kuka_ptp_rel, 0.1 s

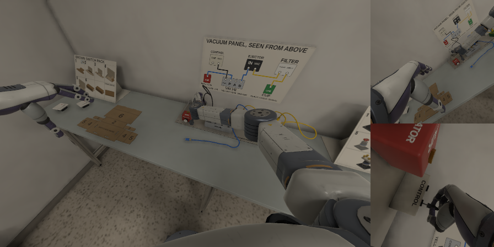R joints 70 23 -96 54 -7 -56 34, 802 -314 100, 43 -85 -31, 90 43 7, 0, tips 17 36 106, 18 57 108, 7 45 63, -10 44 56, -22 42 51. L joints 47 66 -13 130 87 -73 13, 457 221 378, 27 -22 -94, -72 60 -35, 96, tips 15 12 123, 21 -106 124, 4 -106 125, -13 -107 122, -28 -104 102. Torso joints 765. Base. Head -13 46. Camera 126 -17 618, 68 -16 -72, -23 -97 0

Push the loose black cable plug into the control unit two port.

R: PTP_REL {A1 0.06, A2 0.18, A3 0.00, A4 0.48, A5 -0.02, A6 -0.32, A7 -0.05}
R: GRIP(0.6)
R: SET_thumb({thumb_x 0.6, thumb_y 2.5, thumb_z -2.0})
R: SET_index({index_x 1.0, index_y -1.6, index_z -2.1})
L: PTP_REL {A1 -0.32, A2 0.29, A3 0.37, A4 0.15, A5 0.23, A6 0.17, A7 -0.04}
